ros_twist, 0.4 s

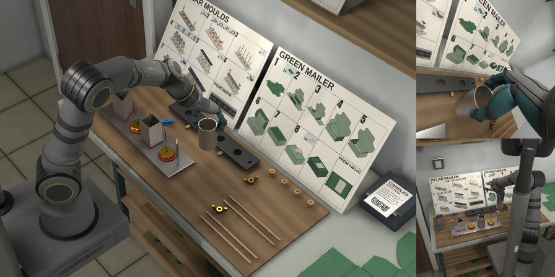R 500 -28 165, 0 -1 -100, 67 -74 1, 46, tips 13 9 105, 21 67 105, 5 67 105. Base. Camera -308 -939 1349, 47 53 -71, 75 -66 1

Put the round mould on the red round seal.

twist: {linear: {x: -0.071, y: 0.124, z: 0.165}, angular: {x: 0.00, y: 0.02, z: -0.29}}
gripper: {position: 0.031}
thumb: {thumb_x: 0.000, thumb_y: 0.000, thumb_z: 0.000}
index: {index_x: 0.000, index_y: 0.000, index_z: 0.000}
middle: {middle_x: 0.000, middle_y: 0.000, middle_z: 0.000}
cmd_vel: {linear: {x: 0.000, y: 0.000}, angular: {z: 0.000}}
